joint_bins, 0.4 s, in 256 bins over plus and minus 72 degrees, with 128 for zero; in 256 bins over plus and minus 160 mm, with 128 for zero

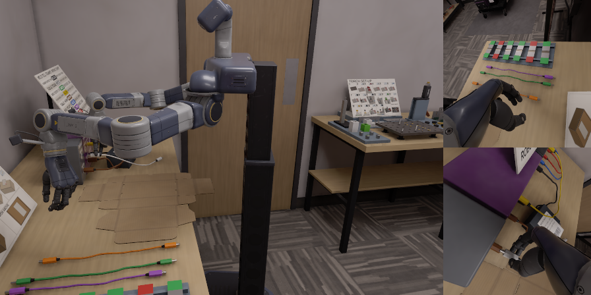R joints 16 74 -75 61 57 -99 121, 588 -105 124, -4 42 -91, 16 -89 -42, 10, tips 17 32 125, 25 56 126, 7 58 125, -10 43 56, -22 42 50. L joints 56 88 -90 77 75 -104 172, 506 415 178, 39 -1 -92, 78 -52 34, 24, tips 15 -27 125, 24 -67 125, 6 -67 125, -10 -40 66, -21 -39 59. Torso joints 649. Base. Camera -19 1226 667, 4 -94 -35, -100 -5 2

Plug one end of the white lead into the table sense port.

126 129 128 123 128 129 126 1 128 128 128 128 128 128 128 128 128 128 128 128 128 128 128 128 128 128 128 128 128 128 66 128 128 128 128 128 128 128 128 128 128 128 128 128 128 128 128 128 128 128
